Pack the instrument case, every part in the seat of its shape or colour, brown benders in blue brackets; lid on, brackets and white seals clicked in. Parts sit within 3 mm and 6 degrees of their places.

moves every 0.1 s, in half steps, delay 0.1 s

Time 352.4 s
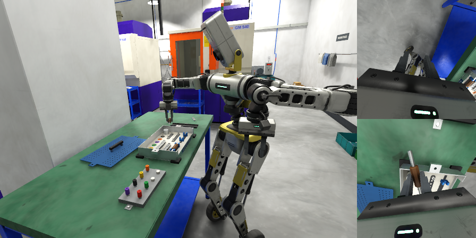C518 R481593527500600501600500497018e485542602 L560582393500600500407500536040e632537393

R570508398498534501500
R567522403500530500500
R560536414500526500500
R539544444499518498500
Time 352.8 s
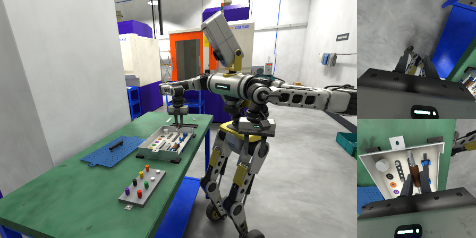C518 R496597506500600501596500473018e473547576 L560582393500600500407500536040e632537393

R519544476498512499500
R505528495
hold
hold
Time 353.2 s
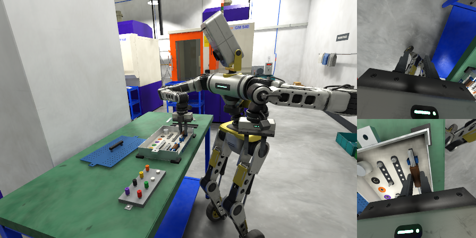C518 R500604500500600500594499466018e472553567 L560582393500600500407500536040e632537393

hold
R500504500
R498510501502498499500
R498512501
R500512500
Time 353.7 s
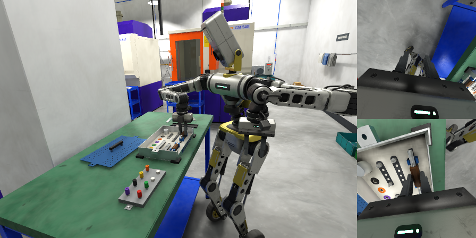C518 R500605500501600500594499466018e472554567 L560582393500600500407500536040e632537393

R500512500
R500510500
R500508500
R500506500
